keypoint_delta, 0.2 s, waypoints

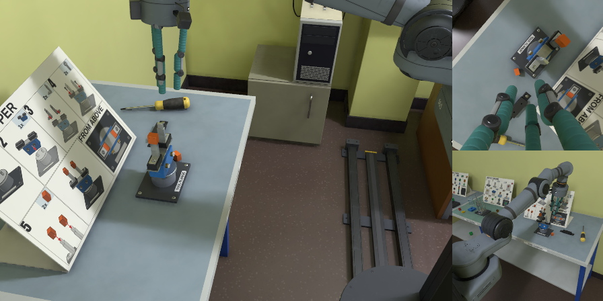R -138 512 801, -6 98 -21, -27 -22 -94, 32. Base. Camera 733, 0 67 75, 100 1 0

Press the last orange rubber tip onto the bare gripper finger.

R503547513495499496501497496 B500500500
